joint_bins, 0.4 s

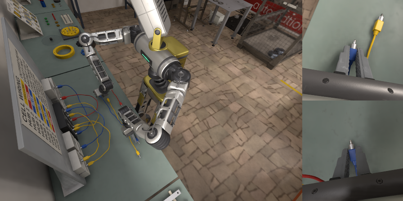R joints 86 23 -128 111 -120 87 -1, 370 -197 844, 21 -51 -84, -97 -20 -12, 13. L joints 76 38 -117 115 -114 96 4, 303 246 841, -8 52 -85, 99 15 -1, 13. Torso joints 467. Base. Camera 486 563 1743, -37 -47 -80, -84 53 8

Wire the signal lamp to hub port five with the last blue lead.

165 142 142 164 149 145 107 0 166 126 137 159 156 148 118 1 127 128 128 128
